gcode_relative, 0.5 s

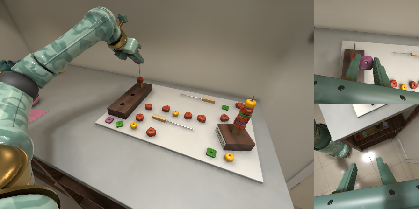R 545 -324 248, -4 42 -90, 100 8 0, 44. L 598 479 212, 71 6 -70, 9 -100 1, 28. Base. Head 38 37. Camera 190 54 404, 63 50 -60, 62 -79 0

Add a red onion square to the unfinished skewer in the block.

T2 G91 G1 X2.6 Y30.7 Z13.6 A0.0 B-0.2 C-0.9 S22.7
